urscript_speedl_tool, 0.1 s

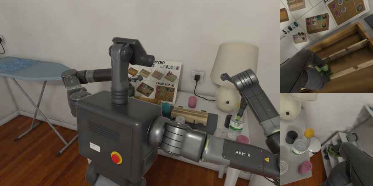R 452 505 692, 0 100 0, 88 0 47, 96, tips 15 -12 123, 21 106 124, 4 106 125, -13 107 122, -28 104 102. L -79 635 1050, -1 97 -22, -22 -22 -95, 0, tips 14 -43 123, 23 -46 124, 5 -50 124, -10 -43 56, -22 -42 51. Camera 738, -2 48 88, 100 4 0

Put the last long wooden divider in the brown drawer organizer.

speedl(in_tool([0.000, 0.000, 0.000, 0.00, 0.00, 0.00]), a=5) # right
rq_move(0) # right
set_thumb([0.000, 0.000, 0.000]) # right
set_index([0.000, 0.000, 0.000]) # right
set_middle([0.000, 0.000, 0.000]) # right
set_ring([0.000, 0.000, 0.000]) # right
set_little([0.000, 0.000, 0.000]) # right
speedl(in_tool([0.003, -0.009, 0.025, 0.00, 0.00, 0.00]), a=5) # left
rq_move(255) # left
set_thumb([0.000, 0.000, 0.000]) # left
set_index([0.000, 0.000, 0.000]) # left
set_middle([0.000, 0.000, 0.000]) # left
set_ring([0.000, 0.000, 0.000]) # left
set_little([0.000, 0.000, 0.000]) # left
